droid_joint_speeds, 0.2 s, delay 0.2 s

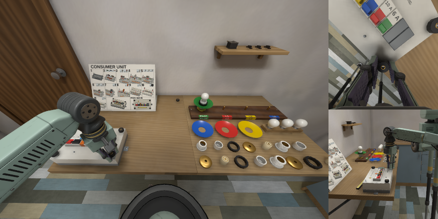R joints -113 100 69 135 68 97 106, 453 216 84, 0 0 -100, 75 -66 0, 24. Torso joints 579. Base. Head 0 42. Camera 240 0 515, 74 0 -67, 0 -100 0

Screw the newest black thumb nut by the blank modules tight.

[0.12, -0.23, -0.10, -0.02, 0.08, 0.25, 1.91, 1.00, -0.007, 0.000, 0.000, 0.00, 0.00, 0.00]
